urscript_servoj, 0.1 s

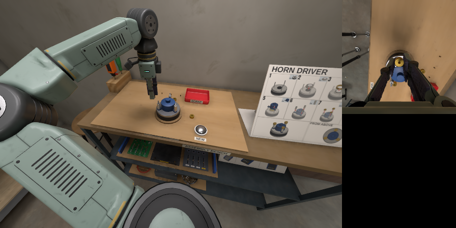R joints -69 116 70 100 60 103 -130, 661 92 144, 0 0 -100, 100 3 0, 20. Torso joints 555. Base. Camera 238 1 437, 71 1 -70, 2 -100 0
servoj([-1.2045, 2.0285, 1.2285, 1.7396, 1.0515, 1.7942, -2.2726])
rq_move(212)
set_torso([0.555])
set_base([0.000, 0.000, 0.0000])

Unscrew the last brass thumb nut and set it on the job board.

servoj([-1.1962, 1.9404, 1.2007, 1.7068, 1.1382, 1.8582, -1.8753])
rq_move(231)
set_torso([0.554])
set_base([0.000, 0.000, -0.0001])
